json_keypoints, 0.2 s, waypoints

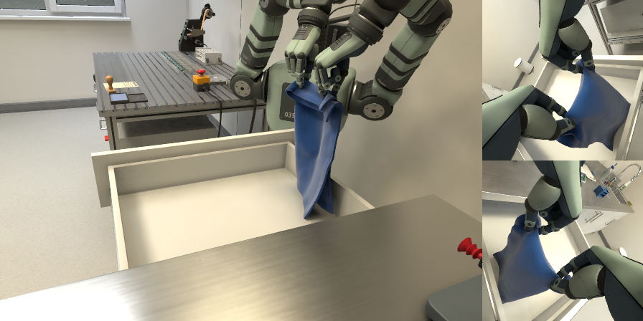R 425 56 1048, -12 12 -99, 93 -33 -15, 0, tips 12 37 104, 13 51 105, 6 38 53, -8 36 47. L 486 124 1047, -13 12 -98, -33 93 16, 0, tips 13 -36 104, 13 -50 105, 6 -38 53, -8 -36 47. Camera 1155 200 1221, -83 -32 -45, -38 92 4
{"right": {"points": [439.0, 42.2, 1166.3, 415.4, 59.7, 1049.5, 434.0, 53.1, 1046.5], "thumb": [12.0, 36.6, 104.3], "index": [13.1, 50.8, 105.0], "middle": [5.7, 38.0, 52.6], "ring": [-8.5, 35.9, 46.7]}, "left": {"points": [501.2, 109.5, 1165.6, 482.3, 133.3, 1049.1, 488.8, 114.7, 1045.9], "thumb": [12.6, -35.9, 103.9], "index": [13.1, -50.4, 105.2], "middle": [5.8, -37.9, 52.8], "ring": [-8.4, -35.9, 47.0]}}

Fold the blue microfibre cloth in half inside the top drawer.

{"right": {"points": [440.4, 40.3, 1178.2, 416.1, 57.8, 1061.6, 434.7, 51.2, 1058.4], "thumb": [18.1, 72.1, 81.2], "index": [20.7, 15.9, 83.7], "middle": [5.7, 37.5, 52.8], "ring": [-8.5, 35.7, 47.0]}, "left": {"points": [504.2, 107.8, 1175.4, 485.0, 132.2, 1059.1, 491.5, 113.6, 1055.8], "thumb": [18.3, -70.0, 81.1], "index": [20.9, -15.8, 82.8], "middle": [5.8, -37.9, 52.7], "ring": [-8.4, -35.9, 46.9]}}
